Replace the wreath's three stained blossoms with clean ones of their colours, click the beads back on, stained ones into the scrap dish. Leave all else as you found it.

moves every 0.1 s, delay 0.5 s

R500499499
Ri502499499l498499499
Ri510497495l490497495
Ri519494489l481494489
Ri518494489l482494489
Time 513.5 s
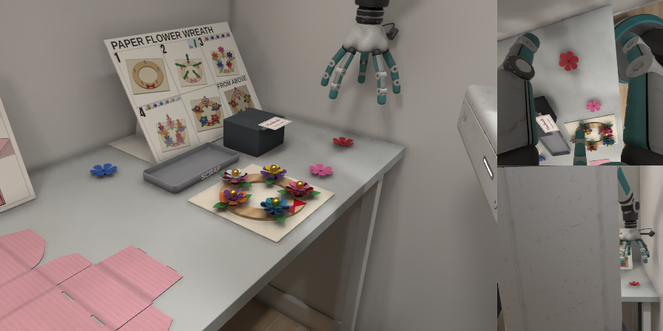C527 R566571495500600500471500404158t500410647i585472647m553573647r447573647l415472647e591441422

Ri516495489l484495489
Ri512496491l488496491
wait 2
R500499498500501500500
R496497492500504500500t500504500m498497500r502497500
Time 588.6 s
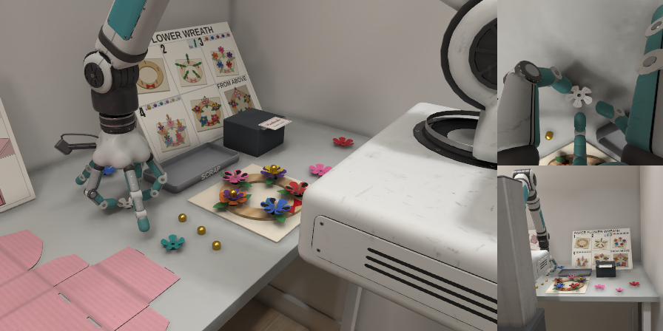C527 R443607421500600500569500572046t500469633i612464630m518525633r482525633l388464630e501468389

R518491508
R510496504
R504498501i501500499
hold
hold
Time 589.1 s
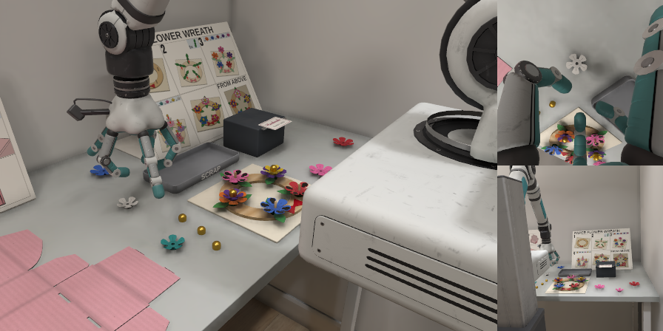C527 R451592424500600501569500572046t500469633i611464631m518525633r482525633l388463630e510456386

Rt500498502m501502502r499502502
Rt500485510m509512510r491512510
Rt500467516i502499498m521530516r479529516
Rt500455513m530541512r470541512
Rt500461504m526536503r474536503
Rt500472498i500500499
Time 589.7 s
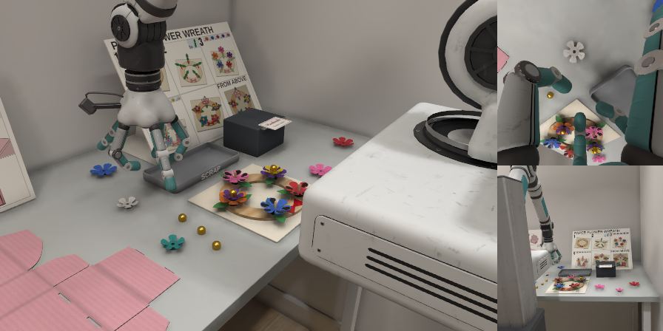C527 R455591425500600500569500572046t500469633i612464630m518525633r482525633l388463630e513454387

hold
Rm502503499r498503499
hold
Ri500500501
R507499503500495500500t500507500i501500500m497496500r503497500
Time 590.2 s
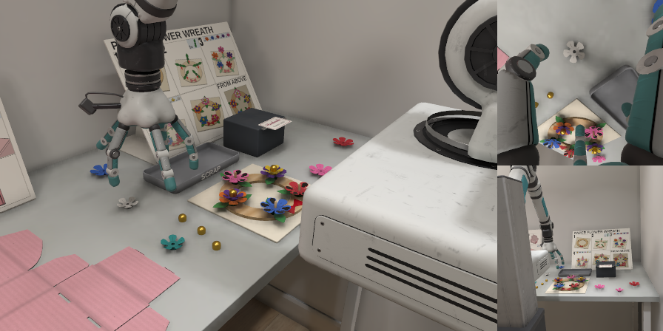C527 R455591425500600500569500572149t500420649i613463629m549568648r451568648l388463630e513454387

R517499507500487500500t500511500m495493500r505494500
R529499512500479500500t500511500m494492500r506492500
R540498516500473500500t500509500m494492500r506491500
R547498520500469500500t500507500m494492500r506491500
R552498522500467500500t500505500m494491500r506491500
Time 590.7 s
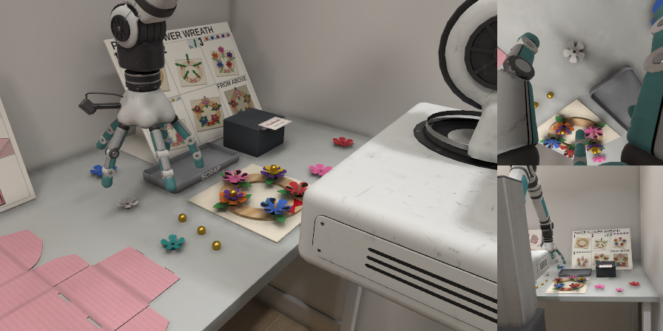C527 R455591426500600500567500574158t500411647i613463629m552572646r448572647l388463630e514454387

R550498522500466500500t500505500m493491500r506491500
R543499519500467500500t500505500m493491500r507491500
R533502515500471499500t500506500m493491500r507491500
R524503511500476499500t500507500m493490500r507491500
R514502506500483499500t500508500m493490500r507490500
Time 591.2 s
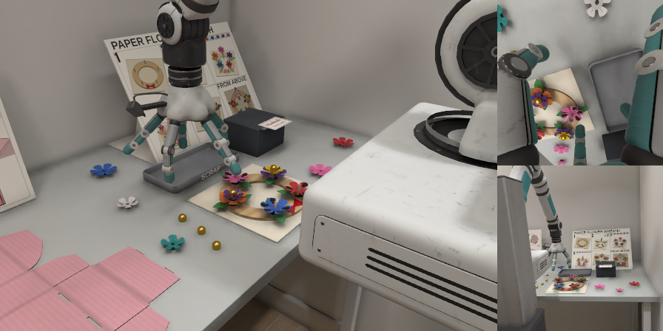C527 R477590435500600500521500598129t500427647i612464630m542558647r457559647l388463630e524449391

R506500502501492500500t500508500m493490500r507490500
Rt500509500m493490500r507490500
Rt500508500m494491500r506491500
Rt500509500m497496500r503496500
Rt500509500m498497500r502497500
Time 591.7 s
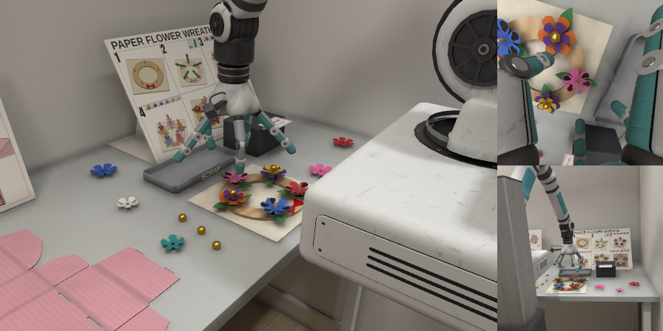C527 R493591442500600500473500596103t500435647i612464630m533546647r466547647l388463630e531447394

Rt500510500
Rt500506500r501498500
Rt500506499
Rt500505498i500500499m498497499r503496499
Rt500502500i501499499m499500500r501500500
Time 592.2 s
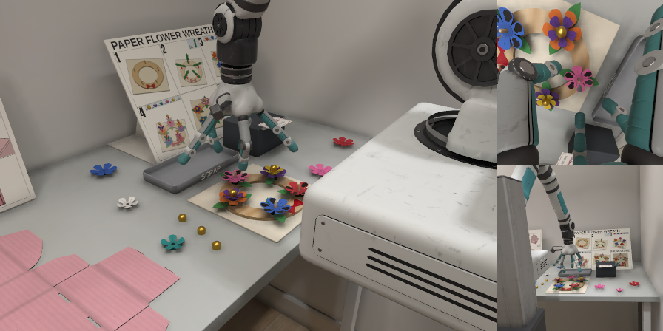C527 R494591443500600500470499595075t500448647i612464630m525534647r475535647l388463630e532447394

Rt500501500i502499498m500501500
Rm501501500
Rr499501500
R501504500
R501513500500502500500
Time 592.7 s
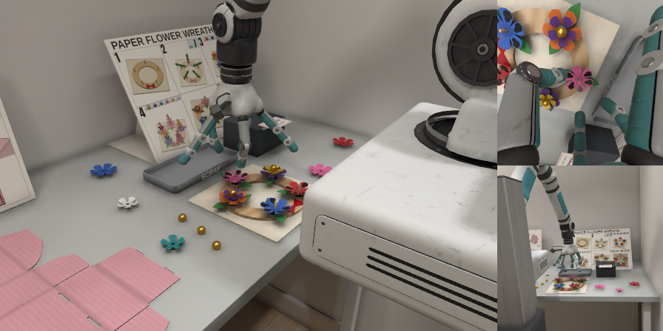C527 R494591443500600500470499595064t500459646i610464632m523532646r477532646l388463630e532447394

R501519500
R500519500500502500500
R500515500
R501510500
R501505500
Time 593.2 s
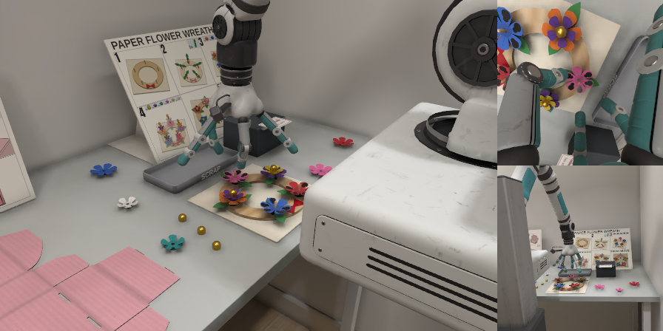C527 R494593443500600500470500595066t500459646i613463629m524533646r476533647l388463630e531447395

R501502500
hold
hold
Rt500501500r501499500
R502499499t500504500m498497500r503496500
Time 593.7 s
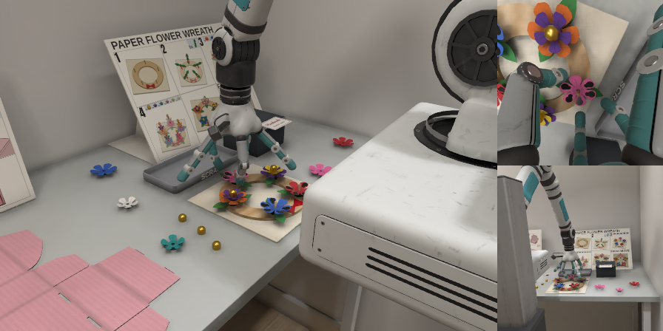C527 R494602443500600500472500596066t500459646i613463629m524533646r476533647l388463630e527453400

Rt500504500
Rt500504500m497497500r503496500
R501499500t500504500m497497500r503496500
Rt500504500m498497500r503496500
Rt500504500m498496500r503496500
Rt500504500m498496500r503496500
Rt500504500m498497500r503496500
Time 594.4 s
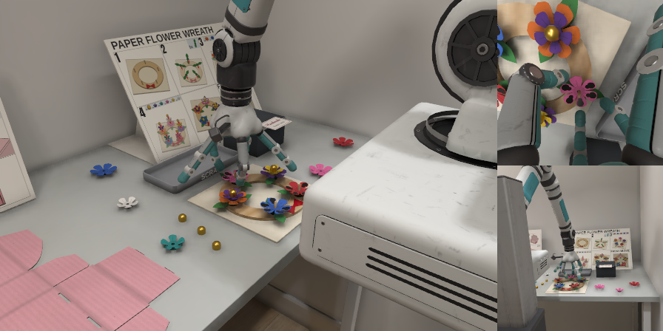C527 R494602443500600500472500596060t500462646i613463629m523531646r478531647l388463630e527453400

Rt500504500m497497500r503496500
Rt500504500m497497500r503496500
Rt500504500m497497500r500500499
Rt500504500m498496500r499500499
Rt500499500m498496500
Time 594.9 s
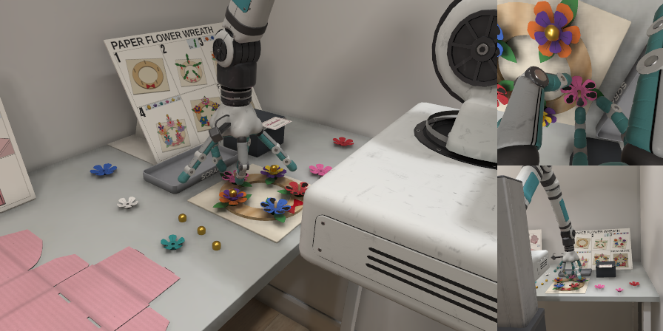C527 R494602443500600500472500596046t500469646i613463629m519526646r482525647l388463630e527453400

Rm498496500
Rm497495500
Rm497495499r500501500
R502497499t500502500i499500501m499497499r501499500
R502493499t500504498i497501503m498496497r502497499l504501503
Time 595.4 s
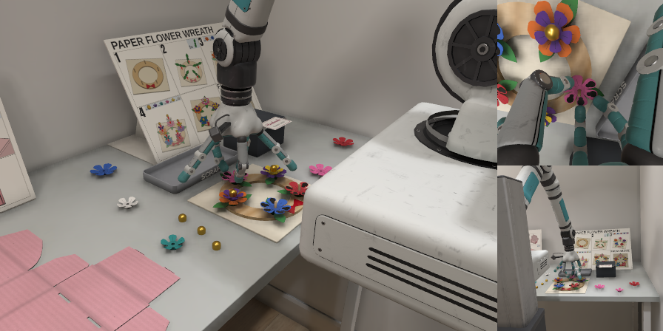C527 R494602443500600500472500596039t500473647i613463629m516523647r483523646l388463630e527453400

R502490499i495502505l506502505
R501490500i494502505l506502505
R501489500t500503499i495502505l506502505
R500488501i496501503l506502505
R496484507500501500500i495501504l506502504
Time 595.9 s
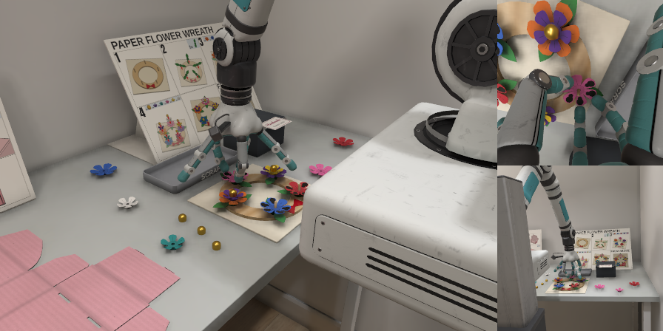C527 R494601443500600500472500596039t500472647i613463629m515522648r483523646l388463630e528452399

R491481515i496501503l505502504
R483485528499501500500
R476493540499502500500i500501500l503501502
R472505546500502500500i499500500l501500500
R473515543501502500500
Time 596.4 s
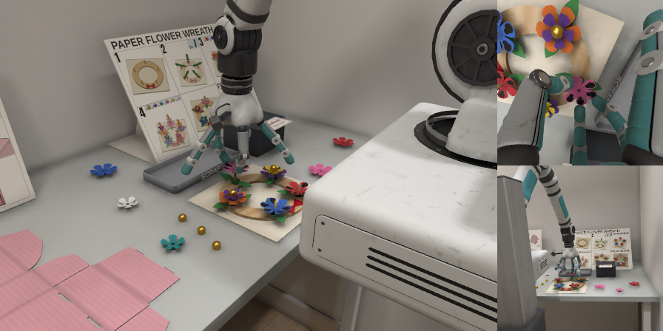C527 R494596443500600500472500596037t500473646i606466635m515523647r485520645l396466636e530449397

R481522528i497501502l501500500
R491525514501501501500i496501502
R497522504
R500517500
R501512499
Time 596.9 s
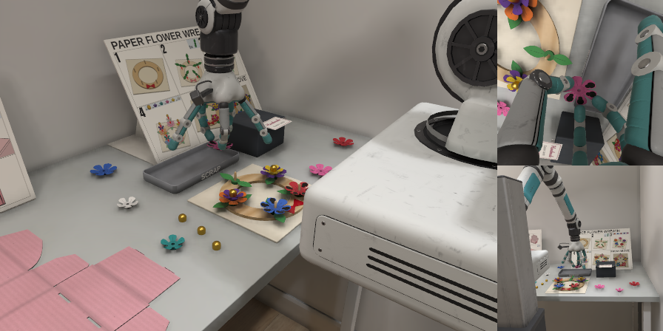C527 R483591460500600499475501597037t500473646i602467638m515523647r485520645l402468641e526456403

R501508499500500500500
hold
hold
Rr500501500l499500500
Rt500500499i504499498m500498499r499503500l496499498
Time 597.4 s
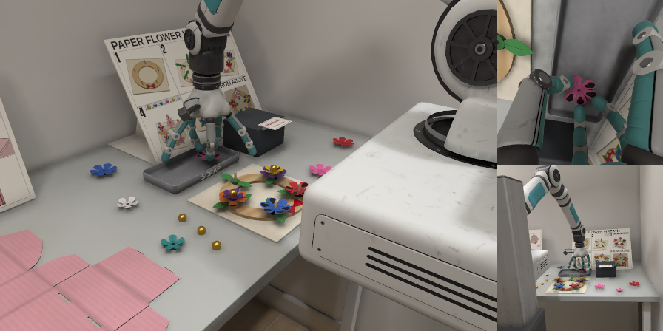C527 R477603469500600500477500597037t500473646i597468640m515523647r485520645l403468641e520468411

Rt500494500i511497493m504504500r495507501l490497493
Rt500490501i514496490m507508500r493510502l488496491
R501501499t500489501i511497491m508509500r493510502l488496491
Rt500492501r494508502
Rt500498500m503503500r498503500
hold
Rm500500501
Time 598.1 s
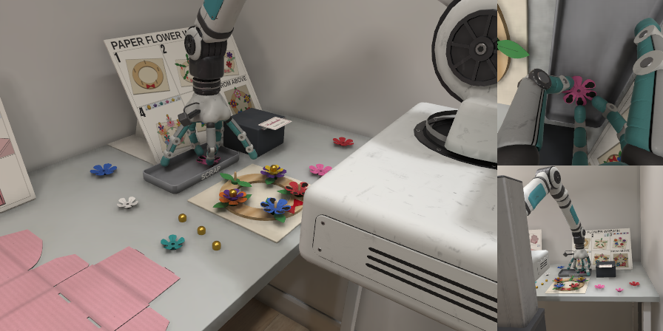C527 R477605469500600500477500597040t500471645i604466636m516523646r484522645l397466637e520469412

hold
hold
R501495500t500497500m501502500r498502500
R501489499
R502481497500499500500r499502500
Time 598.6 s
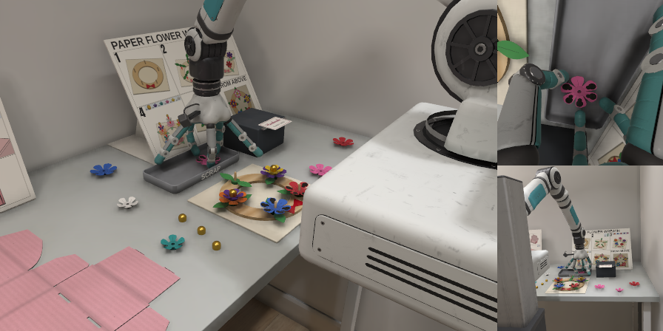C527 R477606469500600500477500597060t500462646i613464629m523531647r477531646l388464630e520469412

R505475493500497500500
R514471481500494500500
R522472468500490500500
R528480458500487500500
R532489451500486500500
R534496449499485500500
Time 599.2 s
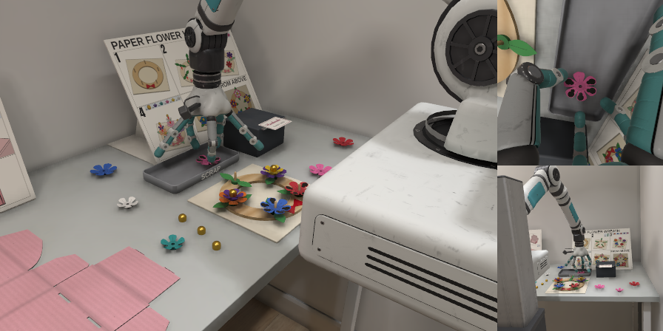C527 R478600468500600500476500597065t500459647i613464629m524533647r476533646l389464630e521466410

R534499450499484499500
R535501449500484499500
R535502449500484500500
R531505455499486500500
R525508463499489499500
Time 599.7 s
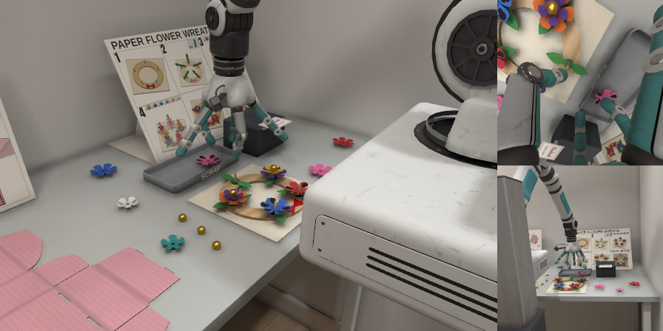C527 R494589444499600501452499588066t500459647i613464629m524533647r476533646l389464630e533446394

R516511475499493499500
R509512486499496500500
R505508494
hold
hold
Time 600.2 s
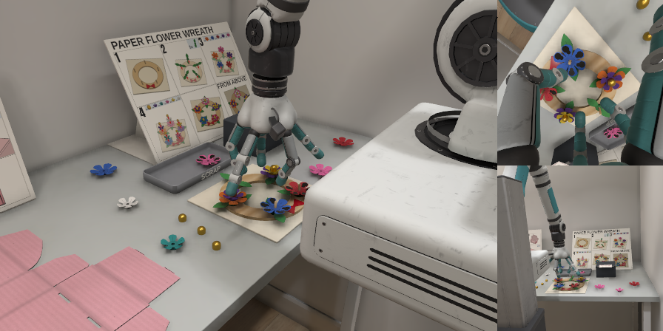C527 R511592419500600501430499571066t500459647i613464629m524533647r476533646l389464630e540438383

hold
R501509499
R501517499
R500515500
R500508500
R501503499
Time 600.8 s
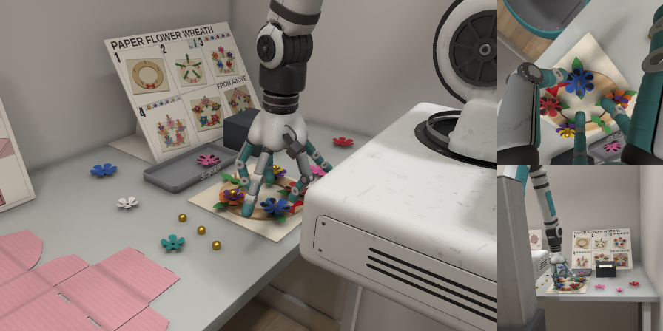C527 R513595415500600500427500569066t500459647i613464629m524533647r476533646l389464630e539439384

hold
hold
hold
R502499500t500503500m498497500r502497500
Rt500505500m497495500r503496500
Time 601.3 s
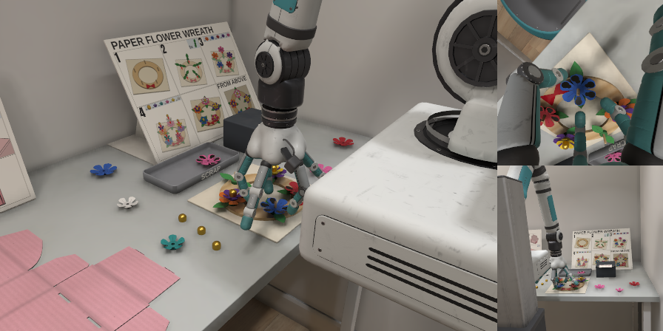C527 R513602415500600500428500569066t500459647i613464629m524533647r476533646l389464630e535443389

hold
Rt500505500m497495500r503496500
Rt500505500m497495500r503496500
Rt500505500m497495500r503496500
Rt500505500m496495500r503496500
Rt500505500m496496500r503496500
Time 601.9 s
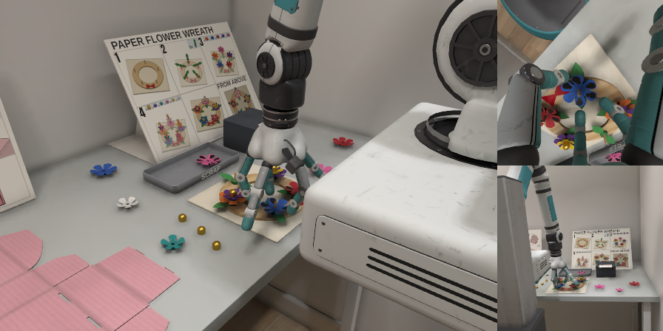C527 R513602414500600500427500569057t500463646i613464629m521529647r478530646l389464630e535443389

Rt500505500m496495500r503496500
Rt500505500m496495499r503496500
Rt500505500m499499499r503496500
R502500499500499500500t500499500r503496500
Rt500501499m499498499r501499499
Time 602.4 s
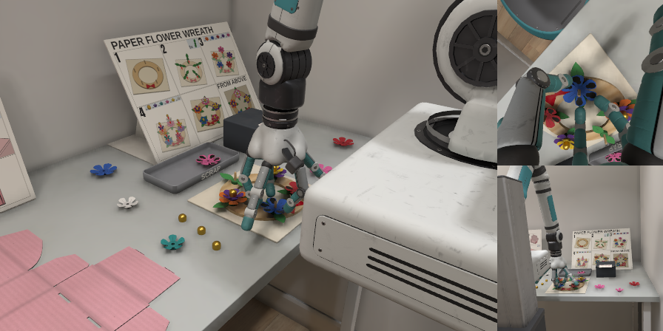C527 R513602414500600500428500569044t500470646i613464629m517523647r482525647l389464630e535443389

Rt500504498i498500502m497495498r502496498l500500499
Rt500506498i495501504m496494498r503495497l503501502
Ri494502505l504502504
Ri494502505l503501503
R501497500i494502505
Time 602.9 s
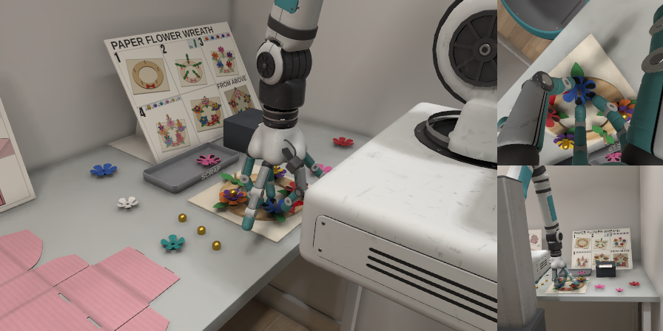C527 R513601415500600500427500568037t500474647i613464629m516522647r484522648l389464630e535443389

R501493500i494502504l501500501
R501490500i494502504
R501489500i494502504
R502489500
R501488500
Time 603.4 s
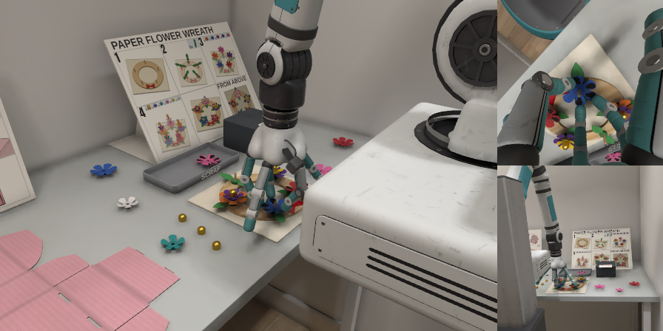C527 R513601414500600500427500568037t500475647i606465634m516522647r484523647l394466636e535443389

R496484503500501500500
R490482507500502500500
R478484513500505500500
R466488519500507500500
R458492526500509500500
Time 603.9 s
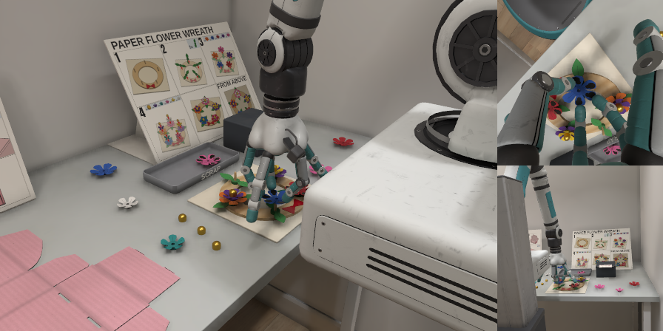C527 R513596414500600500427500568036t500475647i598468640m516521647r484522647l396466637e538440385

R454495531500510500500
R451498531500511500500
R450500530500512501500
R451502529500511501500
R453505527500510501500
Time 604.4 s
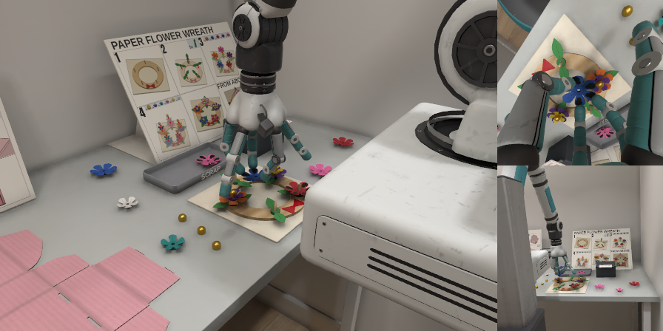C527 R501588421500600500433500574036t500475647i598468641m515521647r484522647l396466637e538439381

R458512525501510501500
R466520522501508501500
R479524514500505501500
R491524507500503501500
R498520503
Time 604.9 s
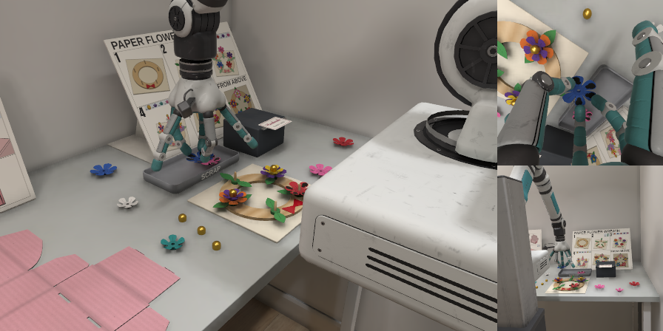C527 R473589438501600499450501587035t500475647i598468641m515520647r484521647l396466637e524449391

R501516501
R502512500
R502508499
R502504499
hold
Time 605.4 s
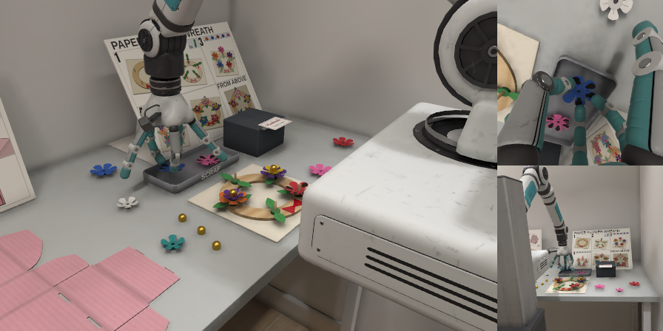C527 R460601447500600499461501592035t500475647i598468641m515520647r484521647l396466637e512464400

hold
R501499500
hold
hold
hold
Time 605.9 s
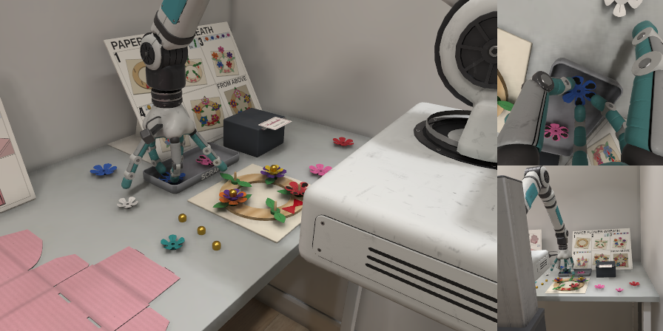C527 R460605447500600500461500592035t500475647i598468641m515520647r484521647l396466637e511466401

Rt500505498
Rt500502499i502499499m499498499r501498499l499500499
Rt500495499i508497494m503504499r498503499l496499497
Rt500489500i512496491m507509500r494508500l492498493
Rt500488500i512496491m507511500r493510500
Rm507510501l493498494
Ri504499496m505507500l496499496
Rm503505500l496499496
Rl497499497
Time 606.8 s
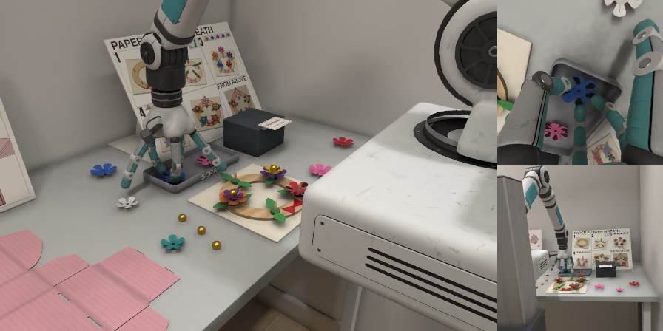C527 R460605447500600500461500592035t500474646i600467639m515520646r484521646l396466637e511466401

hold
hold
Rm500499500
R501500500
R501503499m499498500
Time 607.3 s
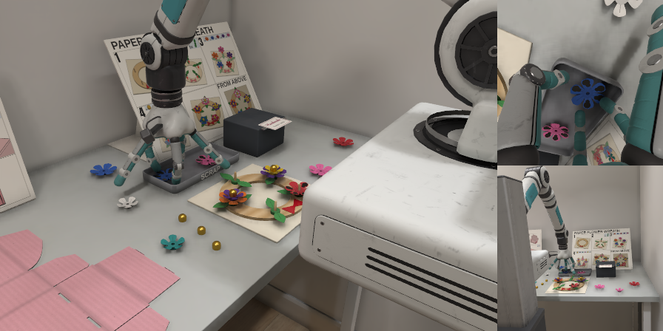C527 R460605447500600500461500592061t500462646i612464630m524533647r477531646l390465632e511466401

R502505499
R502503499m499498500
Rt500501500r501499500l499499498
Rt500505499i499500501m498497499r503496499l500499500
Rt500508498i496501503m496495498r505494498l503501503
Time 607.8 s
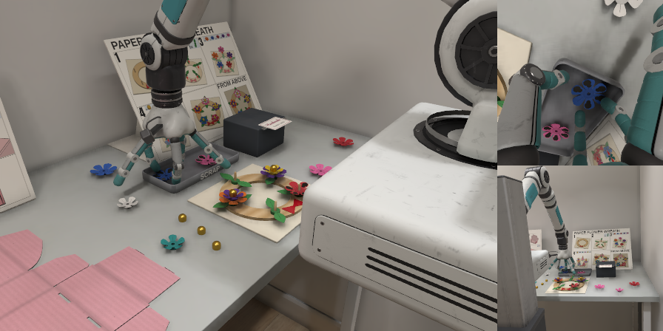C527 R460605447500600500461500592062t500462646i612463629m524533647r477531646l389464631e511466401

Rt500498501i497501503m500501501r500501501l502501501
Ri501500499m501502501r498503501l497499497
R501499500i503499498
hold
R501497500t500497500m501502500
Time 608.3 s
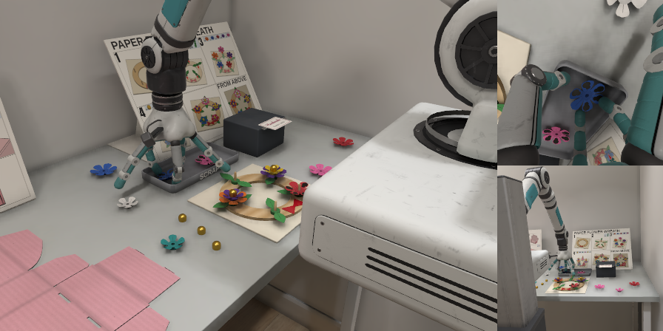C527 R460607447500600500461500592055t500466646i612464629m522530646r479529646l390464632e510467402

R501494500l499500499
R501490500
R501486499
R501487500t500501500
R501493500
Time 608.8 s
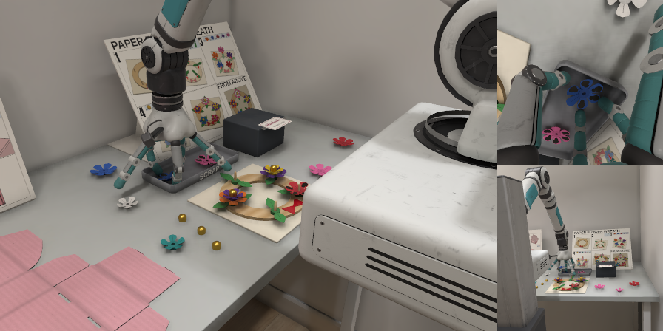C527 R460606447500600500461500592058t500464646i613463629m522530646r478531646l388463630e510467402

R501498500
hold
hold
R501495500t500497500m502502500r498502500
R501490500
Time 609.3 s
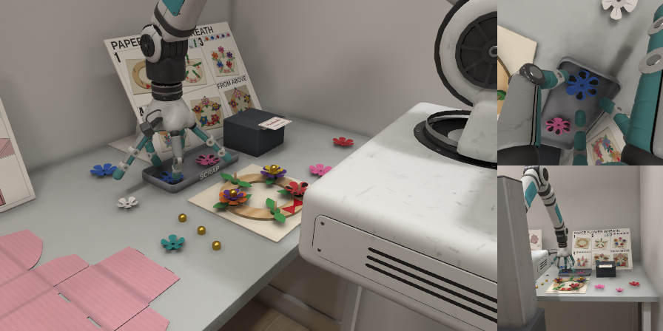C527 R460601446500600500461500592060t500462646i613463629m522531646r478531646l387463629e512464400

R500487500
R499487500500502500500
R496486499500509500500
R491485497500518500500
R485487494500525500500
R481491491500530500500
